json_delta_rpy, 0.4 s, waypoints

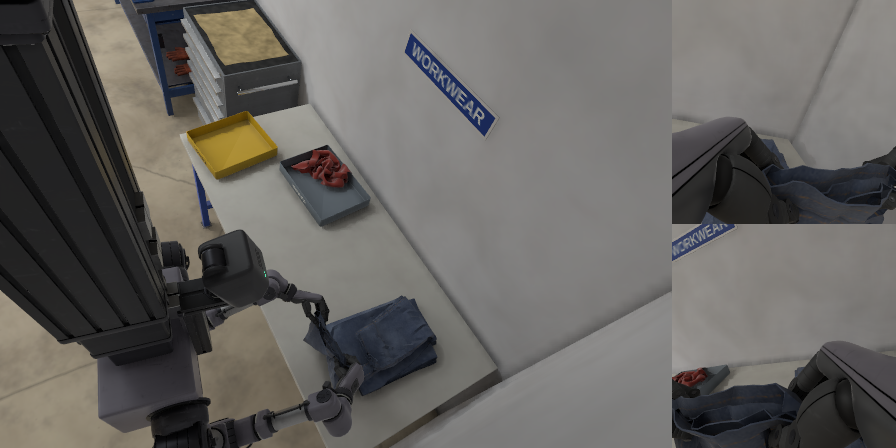R 500 -39 1071, -5 81 -58, 98 16 14, 2, tips 11 33 125, 21 49 125, 5 52 126, -11 48 122, -28 49 110. L 474 89 1066, 21 -84 -50, -98 -17 -12, 2, tips 12 -35 125, 21 -51 126, 5 -52 126, -11 -48 122, -28 -48 109. Base. Camera 155 -367 2415, 30 50 -81, 94 -30 16

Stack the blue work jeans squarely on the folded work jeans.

{"right": {"position": {"x": 0.0, "y": 0.2, "z": 0.6}, "rotation": {"roll": 0.1, "pitch": 0.1, "yaw": 0.1}, "grip": 0.00, "thumb": {"thumb_x": 8.3, "thumb_y": 39.7, "thumb_z": -19.4}, "index": {"index_x": -1.9, "index_y": -21.7, "index_z": -10.6}, "middle": {"middle_x": 0.0, "middle_y": -11.4, "middle_z": -6.7}, "ring": {"ring_x": 0.1, "ring_y": -0.8, "ring_z": 0.1}, "little": {"little_x": -0.2, "little_y": 0.2, "little_z": 0.0}}, "left": {"position": {"x": -0.1, "y": 1.0, "z": 0.2}, "rotation": {"roll": 0.1, "pitch": 0.1, "yaw": -0.1}, "grip": 0.00, "thumb": {"thumb_x": 8.3, "thumb_y": -40.5, "thumb_z": -20.5}, "index": {"index_x": -1.9, "index_y": 22.0, "index_z": -10.7}, "middle": {"middle_x": 0.0, "middle_y": 11.3, "middle_z": -6.0}, "ring": {"ring_x": 0.6, "ring_y": 1.6, "ring_z": -0.7}, "little": {"little_x": -0.2, "little_y": -0.5, "little_z": 0.0}}, "base": {"forward": 115.4, "left": 22.6, "turn_left": 0.8}}
